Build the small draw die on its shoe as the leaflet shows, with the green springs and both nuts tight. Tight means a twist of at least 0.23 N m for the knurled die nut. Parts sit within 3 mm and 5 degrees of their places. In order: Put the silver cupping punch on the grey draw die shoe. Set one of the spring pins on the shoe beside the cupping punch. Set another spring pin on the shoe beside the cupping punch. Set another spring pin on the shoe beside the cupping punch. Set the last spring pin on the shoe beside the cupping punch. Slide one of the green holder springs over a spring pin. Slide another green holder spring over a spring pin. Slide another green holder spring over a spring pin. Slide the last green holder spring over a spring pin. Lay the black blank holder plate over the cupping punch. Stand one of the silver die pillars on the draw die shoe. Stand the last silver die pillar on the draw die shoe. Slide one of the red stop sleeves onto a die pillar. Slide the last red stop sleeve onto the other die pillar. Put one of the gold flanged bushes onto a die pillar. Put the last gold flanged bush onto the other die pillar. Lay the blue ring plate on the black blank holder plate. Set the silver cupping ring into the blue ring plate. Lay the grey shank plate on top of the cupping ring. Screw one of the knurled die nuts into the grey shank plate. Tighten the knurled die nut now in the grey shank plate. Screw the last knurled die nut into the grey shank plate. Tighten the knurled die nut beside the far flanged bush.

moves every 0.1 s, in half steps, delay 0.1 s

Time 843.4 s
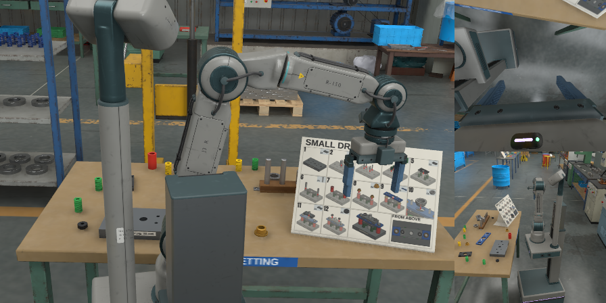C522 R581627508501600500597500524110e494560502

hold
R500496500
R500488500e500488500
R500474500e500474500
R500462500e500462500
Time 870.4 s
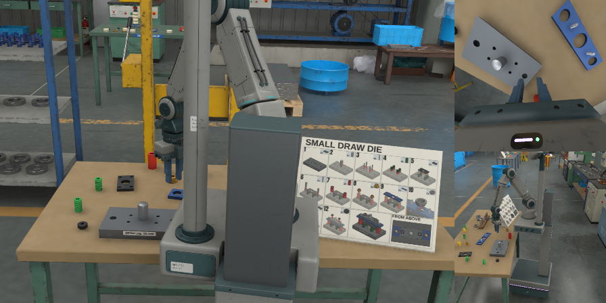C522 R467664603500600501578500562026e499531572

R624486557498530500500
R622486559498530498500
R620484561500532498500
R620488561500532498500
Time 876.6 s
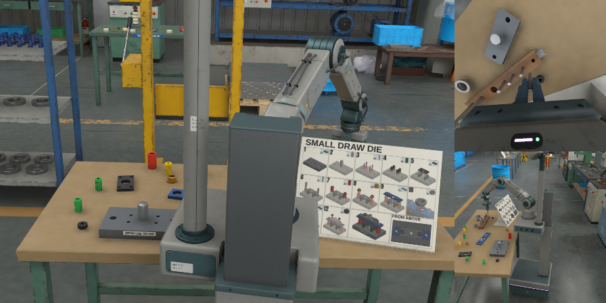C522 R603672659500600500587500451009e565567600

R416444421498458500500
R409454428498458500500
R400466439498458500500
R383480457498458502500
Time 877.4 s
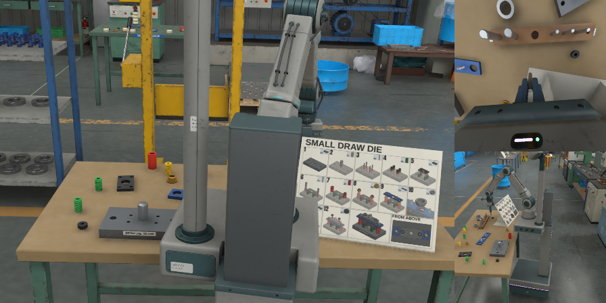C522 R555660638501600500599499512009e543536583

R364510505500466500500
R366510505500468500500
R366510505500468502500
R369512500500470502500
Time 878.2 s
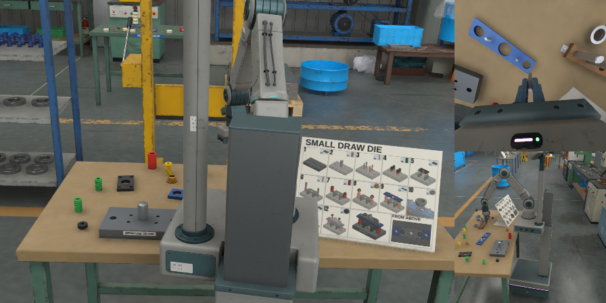C522 R504666637501600500585499552009e521537587

R377514449500478502500
R380512443500480500500
R386510440500482500500
R384508439500482500500
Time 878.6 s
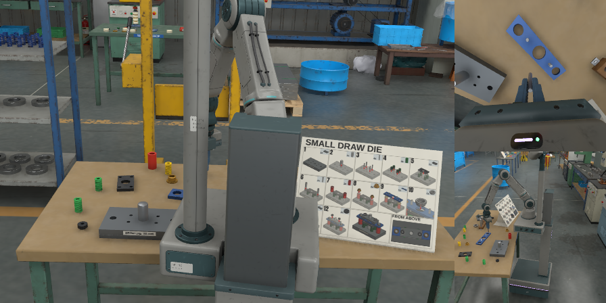C522 R479669626501600501576499565009e507538586

R381506435500482500500
R383506435500484500500
R385506434498486502500
R393506434498488502500
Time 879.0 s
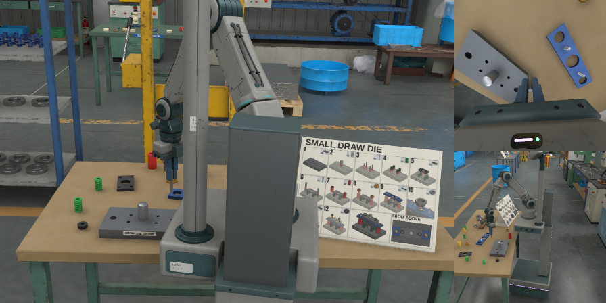C522 R451671610501600500567499574009e489540580

R399508435500488500500
R413512446500490500500
R426518457500492500500
R445524471500492502500
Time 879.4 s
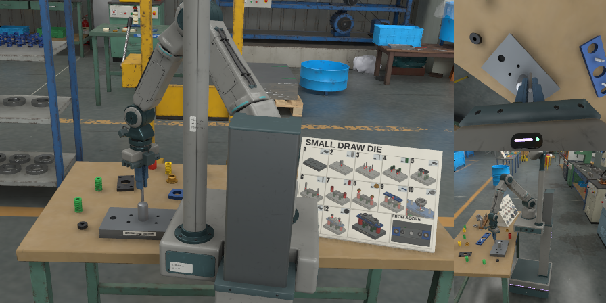C522 R432673598501600500561499579009e477544575

R462528479
R479526488
R492518497
R500510500
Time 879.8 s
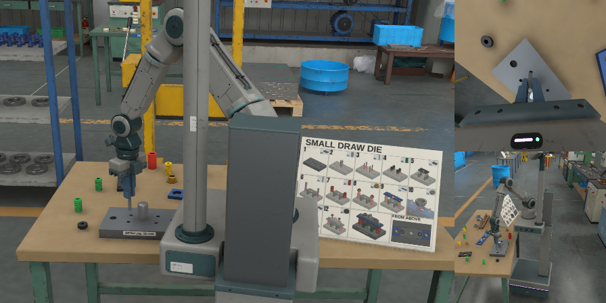C522 R427678595500600500559500580009e472548575

hold
hold
hold
R502506500
R504514500
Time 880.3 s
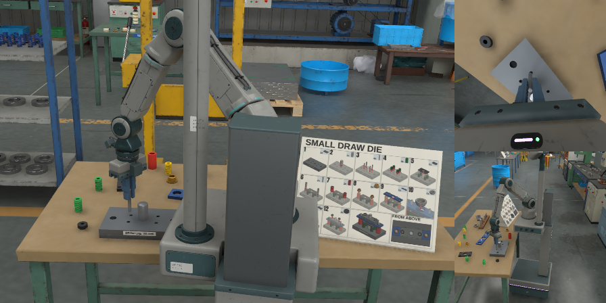C522 R427680596500600501559500580009e471549575

R502516500
R502514500
R502512500
R502512498500498500500
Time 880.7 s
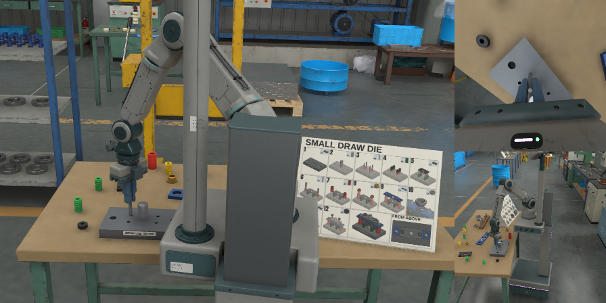C522 R428683596500600500559500580009e470551576

R500514498
R500518500
R500516500
R500510502
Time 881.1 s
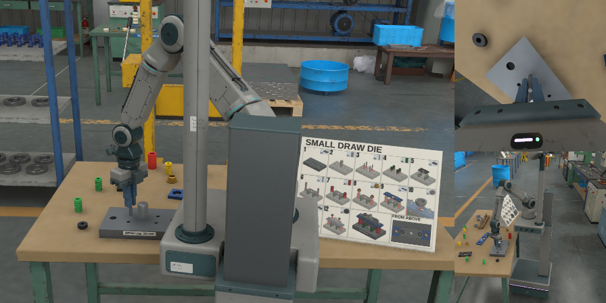C522 R427686596500600500559500581009e468553577

R500504502
hold
hold
R502500500500500500514
R502500500500500500513
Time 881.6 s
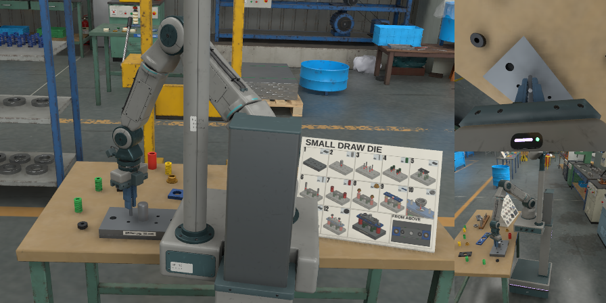C522 R427687596500600500559500581010e468553578

hold
hold
hold
hold
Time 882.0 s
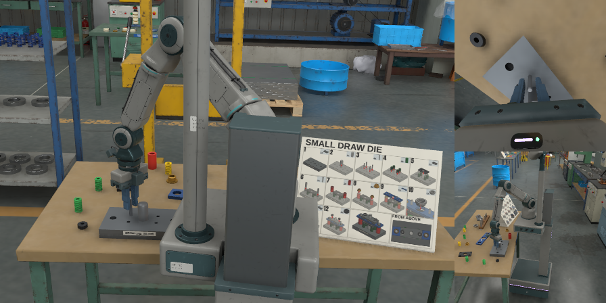C522 R428687596500600500559500581022e468553578

R500478498
R500454498
R504434500500502500500e537458486
R511430505500506500500e543456486
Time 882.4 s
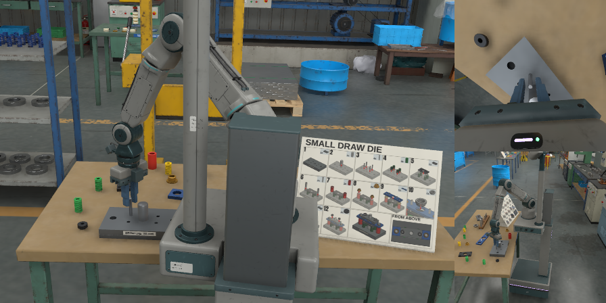C522 R428681595500600500559500581022e472548576

R527442513500512500500e543460490
R546458522500516498500
R576472535500524498500
R599482545500530500504
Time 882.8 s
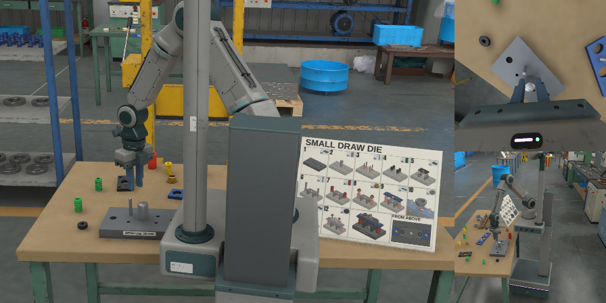C522 R435669599501600501566499575022e482540574

R613494548500534500500
R617502549500534500500
R619502549500536500500
R623500549500536500500
